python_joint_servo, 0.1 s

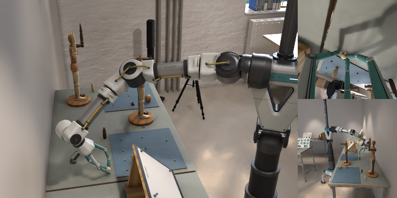R joints 41 84 -82 59 118 -85 111, 156 -702 10, -37 41 -83, -82 -57 7, 21, tips 0 -37 199, 6 3 199, -6 3 199. Torso joints 488. Base. Camera 1311 -102 1050, -84 -28 -47, -32 95 0
arm.servo_j([0.716, 1.468, -1.430, 1.025, 2.068, -1.492, 1.932])
arm.gripper.move(0.021)
arm.move_thumb(0.000, -0.037, 0.199)
arm.move_index(0.006, 0.003, 0.199)
arm.move_middle(-0.006, 0.003, 0.199)
torso.move(0.488)
base.move(0.000, 0.000, 0.000)

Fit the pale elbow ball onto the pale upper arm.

arm.gripper.move(0.018)
arm.move_thumb(0.000, -0.031, 0.200)
arm.move_index(0.006, 0.004, 0.199)
